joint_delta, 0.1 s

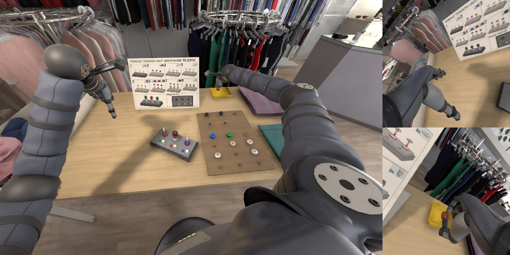R joints 81 58 -88 64 47 -45 57, 707 -546 109, 23 -12 -97, 83 -50 26, 10, tips 18 29 106, 18 64 108, 6 45 63, -10 43 56, -22 42 51. L joints 67 7 -38 92 24 -111 41, 609 47 238, 0 0 -100, -100 0 0, 96, tips 15 12 123, 21 -106 124, 4 -106 125, -13 -107 122, -28 -104 102. Torso joints 655. Base. Camera 120 -38 545, 59 -32 -74, -47 -88 0

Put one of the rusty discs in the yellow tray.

R490452508387507540474490t500505498i501495497m500500501r500500500l500500500 B500500500
